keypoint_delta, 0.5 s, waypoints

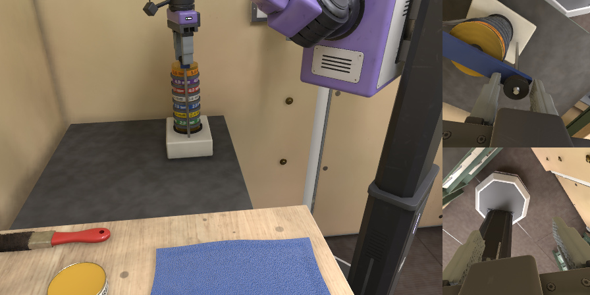R 217 213 1066, 0 100 0, 37 0 93, 94. L -103 252 945, 0 100 0, 46 0 -89, 42. Base. Camera 1339, 0 49 87, 100 1 0

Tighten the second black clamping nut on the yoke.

R500500500499501500499501500 L500500501531499566466499431 B500500500
